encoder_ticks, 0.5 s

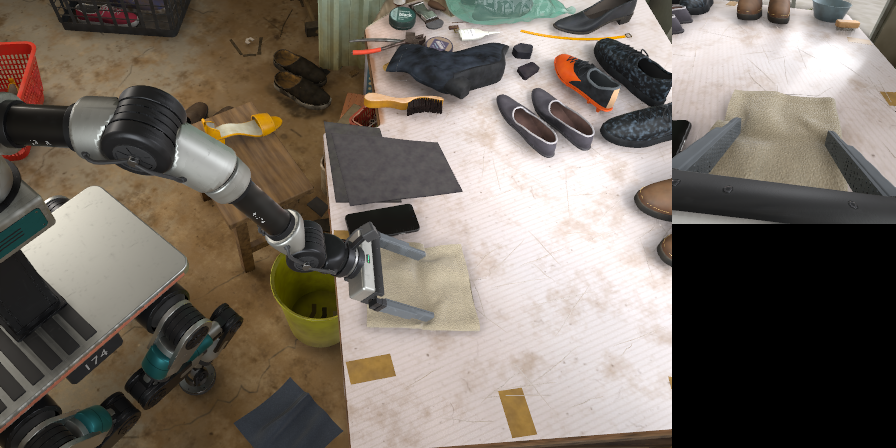R joints 59 76 6 73 -17 -24 6, 497 -629 585, 57 -59 -57, -73 -68 -4, 124. Torso joints 42. Camera -86 -900 1652, 44 38 -81, 65 -76 1
2724,2917,2115,2879,1856,1774,2119,124,42

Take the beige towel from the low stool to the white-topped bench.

2633,2806,2054,3053,1968,1739,2089,66,42
